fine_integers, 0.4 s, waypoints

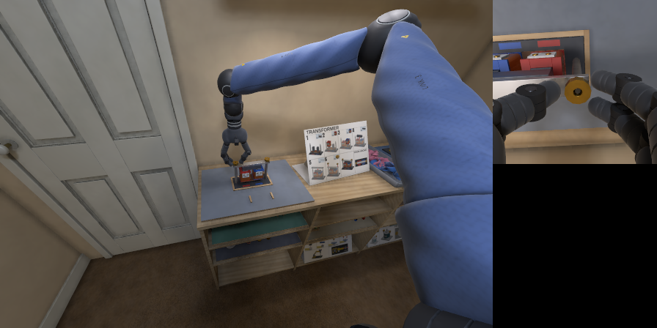R 799 -111 165, 0 0 -100, 12 99 0, 28, tips 0 -26 176, 15 25 178, -15 25 178. Camera 143 -23 627, 79 -17 -59, -21 -98 0
79873,-11144,16481,-1918,-31338,-50,2831,0,-2591,17597,1517,2479,17753,-1517,2502,17783

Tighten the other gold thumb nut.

80187,-11183,16443,10439,-29652,-16,2980,0,-2616,17594,1517,2515,17751,-1517,2602,17783
